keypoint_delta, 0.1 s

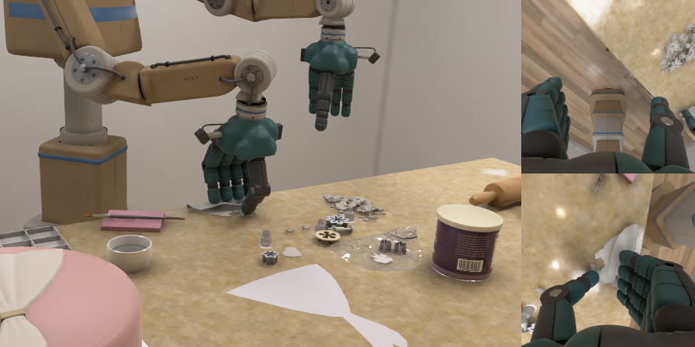R -18 424 1199, -7 99 13, -53 -14 84, 35, tips 0 -31 180, 43 30 183, 14 30 183, -14 30 183, -43 30 183. L 179 301 1502, 0 100 0, -21 0 -98, 156, tips 0 97 180, 43 -93 183, 14 -93 183, -14 -93 183, -43 -93 183. Camera 456, 2 30 95, 100 -6 0

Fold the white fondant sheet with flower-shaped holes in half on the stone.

R498502504501499497509505484t500508498i500497500m500497500r500497500l500497500 L500500500
